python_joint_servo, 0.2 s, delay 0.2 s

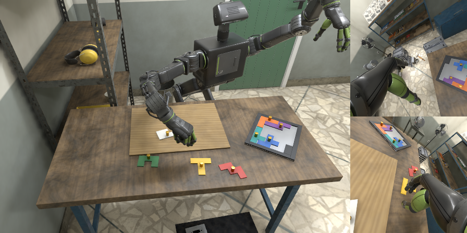R joints 97 70 -78 59 114 -88 -57, 495 -501 944, 0 0 -100, 65 76 0, 29, tips 15 25 125, 24 69 126, 6 68 125, -10 40 66, -21 39 60. L joints 129 16 -66 47 75 -108 30, 535 148 1263, -1 -1 -100, -100 0 1, 96, tips 15 12 123, 21 -106 124, 4 -106 125, -13 -107 122, -28 -104 102. Torso joints 280. Base. Camera 1124 -847 1687, -69 34 -64, 44 90 -1
right.servo_j([1.693, 1.222, -1.360, 1.030, 1.993, -1.532, -0.997])
right.gripper.move(0.029)
right.move_thumb(0.015, 0.025, 0.125)
right.move_index(0.024, 0.069, 0.126)
right.move_middle(0.006, 0.068, 0.125)
right.move_ring(-0.010, 0.040, 0.066)
right.move_little(-0.021, 0.039, 0.060)
left.servo_j([2.244, 0.275, -1.160, 0.824, 1.305, -1.891, 0.518])
left.gripper.move(0.096)
left.move_thumb(0.015, 0.012, 0.123)
left.move_index(0.021, -0.106, 0.124)
left.move_middle(0.004, -0.106, 0.125)
left.move_ring(-0.013, -0.107, 0.122)
left.move_little(-0.028, -0.104, 0.102)
torso.move(0.280)
base.move(0.000, 0.000, 0.000)

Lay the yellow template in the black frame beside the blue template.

right.servo_j([1.698, 1.237, -1.358, 1.057, 1.992, -1.531, -0.986])
right.move_thumb(0.016, 0.024, 0.125)
right.move_index(0.023, 0.069, 0.126)
right.move_middle(0.006, 0.069, 0.125)
left.servo_j([2.247, 0.288, -1.155, 0.849, 1.310, -1.900, 0.529])
base.move(0.034, -0.020, 0.115)
